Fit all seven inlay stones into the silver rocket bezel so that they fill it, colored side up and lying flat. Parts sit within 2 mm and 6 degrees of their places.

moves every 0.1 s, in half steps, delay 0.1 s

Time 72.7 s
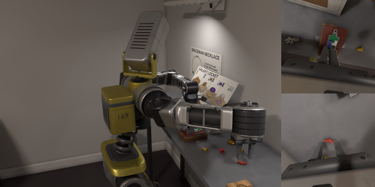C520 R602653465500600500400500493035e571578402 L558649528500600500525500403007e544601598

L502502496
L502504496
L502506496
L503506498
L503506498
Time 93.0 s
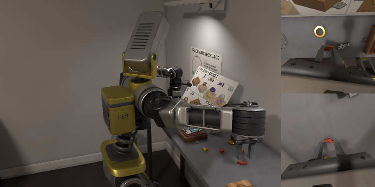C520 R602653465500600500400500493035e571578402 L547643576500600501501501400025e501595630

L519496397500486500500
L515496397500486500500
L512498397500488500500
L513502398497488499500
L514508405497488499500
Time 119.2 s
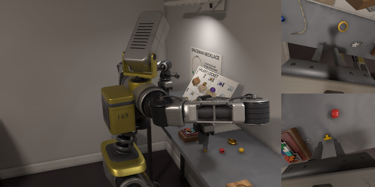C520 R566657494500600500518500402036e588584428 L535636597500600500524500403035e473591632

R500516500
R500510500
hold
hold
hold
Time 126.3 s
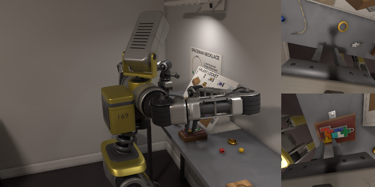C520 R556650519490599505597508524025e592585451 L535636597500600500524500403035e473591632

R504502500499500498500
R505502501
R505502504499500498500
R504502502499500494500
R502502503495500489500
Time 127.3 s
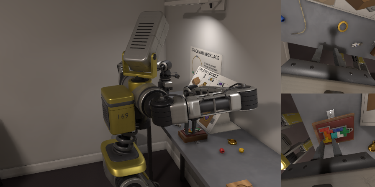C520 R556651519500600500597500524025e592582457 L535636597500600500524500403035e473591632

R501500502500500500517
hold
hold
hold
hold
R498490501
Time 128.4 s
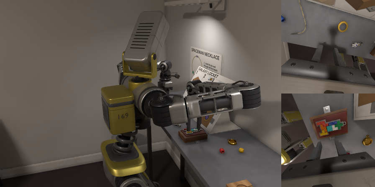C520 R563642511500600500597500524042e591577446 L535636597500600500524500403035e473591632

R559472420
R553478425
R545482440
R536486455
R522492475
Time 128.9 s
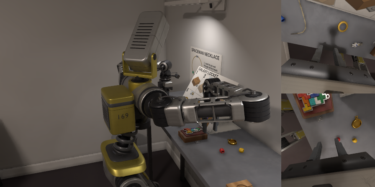C520 R575636495500600500597500524042e585577425 L535636597500600500524500403035e473591632

R512496488
hold
hold
hold
hold
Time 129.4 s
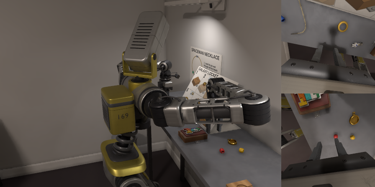C520 R577635492500600500597500524042e584578421 L535636597500600500524500403035e473591632

hold
hold
hold
hold
hold
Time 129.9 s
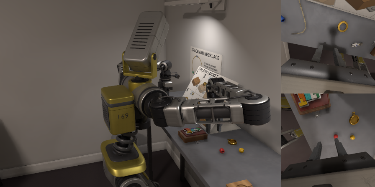C520 R577635492500600500597500524042e584578421 L535636597500600500524500403035e473591632

done
